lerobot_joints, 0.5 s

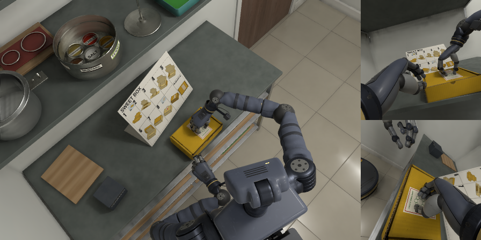R joints 66 32 -73 78 100 -68 -59, 547 -80 905, 0 0 -100, -11 99 0, 24, tips 15 27 124, 21 67 125, 4 65 125, -13 68 121, -27 70 109. L joints 24 24 -89 127 -61 -98 101, 397 14 951, 76 -21 -61, -65 -35 -68, 9, tips 15 -35 124, 24 -59 125, 6 -59 125, -10 -40 66, -21 -39 60. Torso joints 725. Base. Camera -70 241 2392, 43 -15 -89, -48 -87 -9
{"right_j1.pos": 65.6, "right_j2.pos": 31.8, "right_j3.pos": -72.9, "right_j4.pos": 78.3, "right_j5.pos": 100.4, "right_j6.pos": -67.9, "right_j7.pos": -59.1, "right_grip.pos": 25, "right_thumb_x.pos": 15.5, "right_thumb_y.pos": 27.1, "right_thumb_z.pos": 123.7, "right_index_x.pos": 20.7, "right_index_y.pos": 66.9, "right_index_z.pos": 124.8, "right_middle_x.pos": 4.3, "right_middle_y.pos": 65.5, "right_middle_z.pos": 124.6, "right_ring_x.pos": -12.8, "right_ring_y.pos": 68.1, "right_ring_z.pos": 121.4, "right_little_x.pos": -27.2, "right_little_y.pos": 69.9, "right_little_z.pos": 109.0, "left_j1.pos": 24.2, "left_j2.pos": 23.6, "left_j3.pos": -88.6, "left_j4.pos": 127.2, "left_j5.pos": -61.5, "left_j6.pos": -97.8, "left_j7.pos": 101.4, "left_grip.pos": 10, "left_thumb_x.pos": 15.4, "left_thumb_y.pos": -34.7, "left_thumb_z.pos": 124.5, "left_index_x.pos": 23.5, "left_index_y.pos": -58.7, "left_index_z.pos": 125.1, "left_middle_x.pos": 6.2, "left_middle_y.pos": -59.1, "left_middle_z.pos": 125.2, "left_ring_x.pos": -9.7, "left_ring_y.pos": -40.3, "left_ring_z.pos": 66.3, "left_little_x.pos": -21.4, "left_little_y.pos": -38.9, "left_little_z.pos": 59.6, "t1.pos": 724.8, "forward.pos": 0.0, "left.pos": 0.0, "turn_left.pos": 0.0}

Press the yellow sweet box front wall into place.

{"right_j1.pos": 65.8, "right_j2.pos": 29.7, "right_j3.pos": -72.8, "right_j4.pos": 74.3, "right_j5.pos": 100.5, "right_j6.pos": -68.5, "right_j7.pos": -61.0, "right_grip.pos": 29, "right_thumb_x.pos": 12.5, "right_thumb_y.pos": 25.9, "right_thumb_z.pos": 124.3, "right_index_x.pos": 21.7, "right_index_y.pos": 66.9, "right_index_z.pos": 125.8, "right_middle_x.pos": 4.2, "right_middle_y.pos": 69.7, "right_middle_z.pos": 126.6, "right_ring_x.pos": -12.8, "right_ring_y.pos": 68.5, "right_ring_z.pos": 121.5, "right_little_x.pos": -27.2, "right_little_y.pos": 69.7, "right_little_z.pos": 109.0, "left_j1.pos": 24.3, "left_j2.pos": 23.6, "left_j3.pos": -88.4, "left_j4.pos": 127.1, "left_j5.pos": -61.1, "left_j6.pos": -97.6, "left_j7.pos": 101.4, "left_grip.pos": 10, "left_thumb_x.pos": 15.3, "left_thumb_y.pos": -34.7, "left_thumb_z.pos": 124.5, "left_index_x.pos": 23.6, "left_index_y.pos": -58.8, "left_index_z.pos": 125.1, "left_middle_x.pos": 6.2, "left_middle_y.pos": -59.2, "left_middle_z.pos": 125.2, "left_ring_x.pos": -9.7, "left_ring_y.pos": -40.3, "left_ring_z.pos": 65.5, "left_little_x.pos": -21.1, "left_little_y.pos": -39.0, "left_little_z.pos": 59.0, "t1.pos": 724.4, "forward.pos": -0.1, "left.pos": 0.0, "turn_left.pos": 0.0}
